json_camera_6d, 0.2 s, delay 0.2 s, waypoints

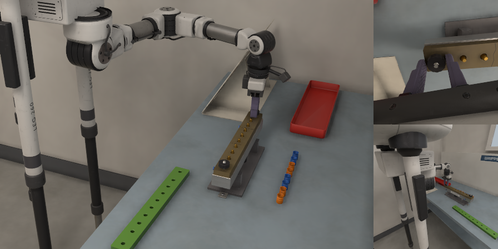R 216 -45 1530, -2 88 48, -23 46 -86, 34. Base. Camera 797, 3 -88 -47
{"arm": {"position": [0.216, -0.045, 1.530], "rotation": [0.972, 0.128, -0.195, -0.233, 0.461, -0.856], "gripper": 0.034}, "base": [0.000, 0.000, 0.000]}

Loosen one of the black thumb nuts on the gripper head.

{"arm": {"position": [0.216, -0.045, 1.530], "rotation": [0.973, 0.127, -0.193, -0.230, 0.462, -0.857], "gripper": 0.000}, "base": [0.000, 0.001, 0.000]}
